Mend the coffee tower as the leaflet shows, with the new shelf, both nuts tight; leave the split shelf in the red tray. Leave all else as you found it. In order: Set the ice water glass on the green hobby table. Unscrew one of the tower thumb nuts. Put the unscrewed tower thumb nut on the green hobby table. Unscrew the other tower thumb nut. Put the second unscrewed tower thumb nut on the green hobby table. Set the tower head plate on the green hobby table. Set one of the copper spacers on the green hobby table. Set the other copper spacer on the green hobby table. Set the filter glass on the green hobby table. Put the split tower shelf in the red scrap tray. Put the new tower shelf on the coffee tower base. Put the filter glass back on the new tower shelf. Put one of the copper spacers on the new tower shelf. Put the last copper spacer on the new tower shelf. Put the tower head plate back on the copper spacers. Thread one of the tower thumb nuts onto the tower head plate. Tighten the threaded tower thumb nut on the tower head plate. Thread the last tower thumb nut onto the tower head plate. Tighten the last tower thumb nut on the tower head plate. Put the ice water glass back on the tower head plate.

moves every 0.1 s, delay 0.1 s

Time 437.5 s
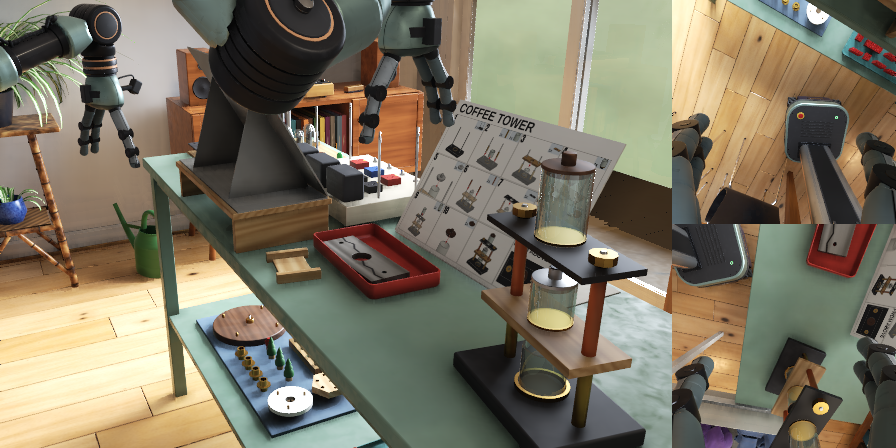C521 R524548470500600498573501568126t500425646i512574647m488573647e487517404 L395584561498600500577501436126t500575645i512426647m488426647e344539502

hold
hold
hold
hold
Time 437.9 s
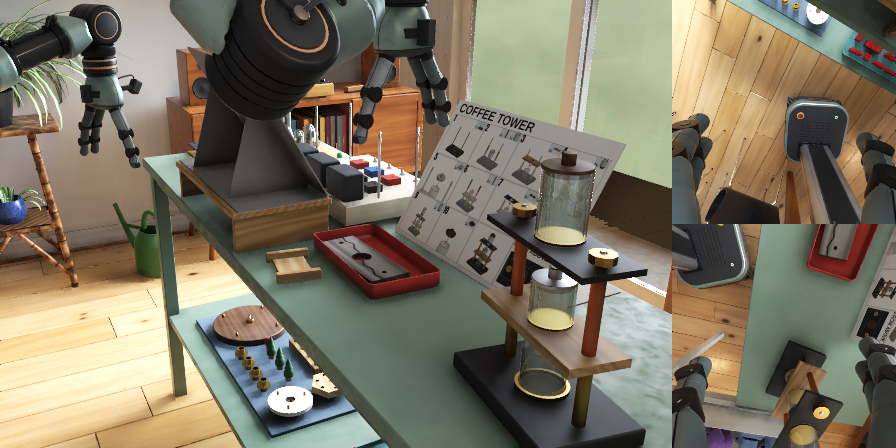C521 R523548471500600499573501568126t500424646i512574647m488574647e486518405 L395584561498600500577501437126t500575645i512426647m488426647e344539502

R499499499
hold
hold
hold
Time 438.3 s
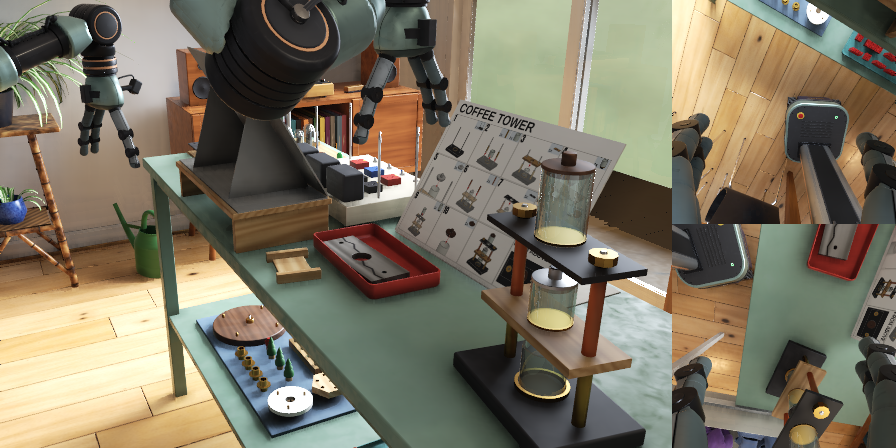C521 R523548470500600498573501568126t500424646i512574647m488574647e486517405 L395584561498600500577501437126t500575645i512426647m488426647e344539502

hold
hold
hold
hold
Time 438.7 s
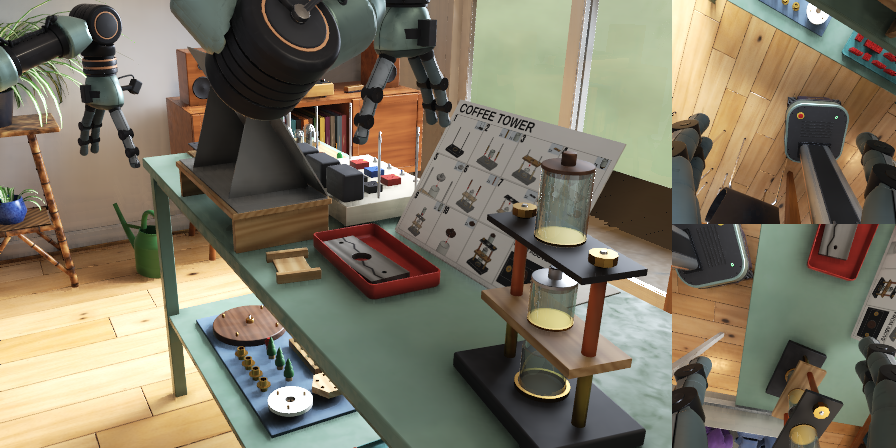C521 R523548470500600499573501568126t500424646i512574647m488574647e486517405 L395584561498600500577501437126t500575645i512426647m488426647e344539502

done
